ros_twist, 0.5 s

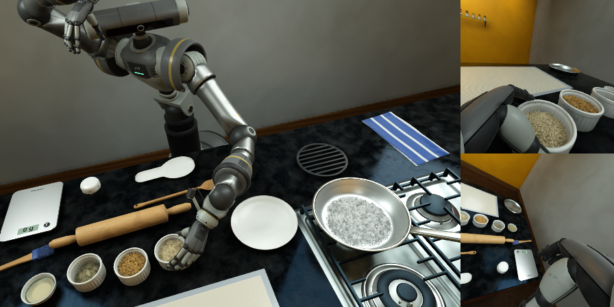R 426 71 459, 0 0 -100, 100 0 0, 81, tips 13 -10 103, 18 89 104, 3 89 105, -11 90 102, -24 88 86. L 689 478 31, 47 -64 -61, -84 -53 -9, 81, tips 14 13 102, 17 -83 104, 3 -81 106, -11 -77 102, -23 -74 92. Camera 1026 904 809, -64 -41 -65, -49 87 -6

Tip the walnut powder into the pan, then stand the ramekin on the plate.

right_twist: {linear: {x: 0.000, y: 0.000, z: 0.000}, angular: {x: 0.00, y: 0.00, z: 0.00}}
right_gripper: {position: 0.081}
right_thumb: {thumb_x: 0.000, thumb_y: 0.000, thumb_z: 0.000}
right_index: {index_x: 0.000, index_y: 0.000, index_z: 0.000}
right_middle: {middle_x: 0.000, middle_y: 0.000, middle_z: 0.000}
right_ring: {ring_x: 0.000, ring_y: 0.000, ring_z: 0.000}
right_little: {little_x: 0.000, little_y: 0.000, little_z: 0.000}
left_twist: {linear: {x: -0.093, y: 0.097, z: 0.099}, angular: {x: 0.00, y: 0.00, z: 0.09}}
left_gripper: {position: 0.067}
left_thumb: {thumb_x: -0.003, thumb_y: 0.004, thumb_z: -0.001}
left_index: {index_x: 0.000, index_y: 0.000, index_z: 0.000}
left_middle: {middle_x: 0.000, middle_y: 0.005, middle_z: 0.000}
left_ring: {ring_x: 0.000, ring_y: -0.006, ring_z: 0.000}
left_little: {little_x: 0.000, little_y: 0.000, little_z: 0.000}
